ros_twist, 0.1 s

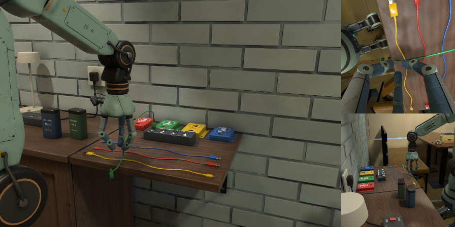R 310 -93 856, 0 1 -100, 66 -75 -1, 20, tips 0 -19 147, 16 9 146, -16 9 147. Base. Camera -418 -411 1159, 94 22 -26, 23 -97 1

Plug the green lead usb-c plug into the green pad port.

twist: {linear: {x: -0.048, y: -0.003, z: 0.021}, angular: {x: 0.01, y: -0.01, z: 0.64}}
gripper: {position: 0.021}
thumb: {thumb_x: 0.000, thumb_y: 0.000, thumb_z: 0.000}
index: {index_x: 0.000, index_y: 0.000, index_z: 0.000}
middle: {middle_x: 0.000, middle_y: 0.000, middle_z: 0.000}
cmd_vel: {linear: {x: 0.000, y: 0.000}, angular: {z: 0.00}}
